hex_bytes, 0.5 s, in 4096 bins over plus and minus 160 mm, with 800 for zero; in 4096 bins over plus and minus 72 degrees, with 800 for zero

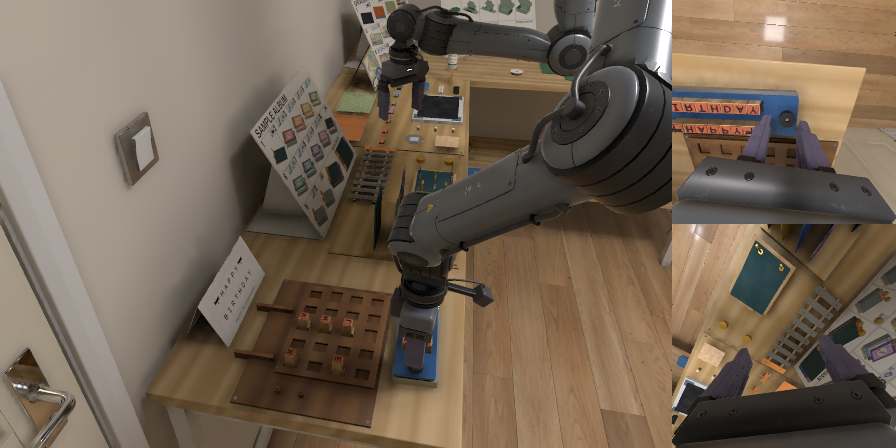R 150 526 1220, 0 100 0, -84 0 -55, 94. L 121 670 576, 0 100 0, -32 0 -95, 36. Base. Camera 735, -1 58 81, 100 2 0

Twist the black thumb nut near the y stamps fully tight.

8008008008008008000008168319437FE8007599CB800800800
